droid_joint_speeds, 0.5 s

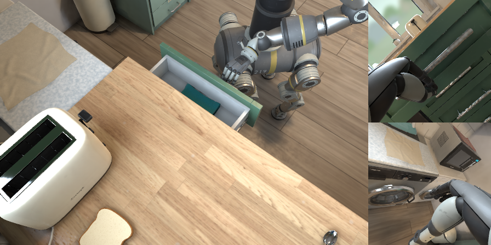R joints 108 23 -92 110 -118 87 -92, 550 22 1114, 0 0 -100, 100 0 0, 81, tips 13 -10 103, 18 89 104, 3 89 105, -11 90 102, -24 88 86. L joints -38 16 0 115 104 42 -76, 304 359 768, 46 36 -82, -65 -50 -58, 0, tips 12 -38 103, 17 -43 106, 3 -39 104, -11 -42 102, -23 -44 92. Torso joints 264. Camera 481 965 1696, -1 -43 -90, -99 9 -4

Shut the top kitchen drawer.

[0.00, 0.00, 0.00, 0.00, 0.00, 0.00, 0.00, 0.00, 0.000, 0.000, 0.000, 0.000, 0.000, 0.000, 0.000, 0.000, 0.000, 0.000, 0.000, 0.000, 0.000, 0.000, 0.000, 0.12, 0.10, 0.07, -0.07, 0.22, -0.04, -0.11, 1.00, 0.000, 0.000, 0.000, 0.000, 0.000, 0.000, 0.000, 0.000, 0.000, 0.000, 0.000, 0.000, 0.000, 0.000, 0.000, 0.000]
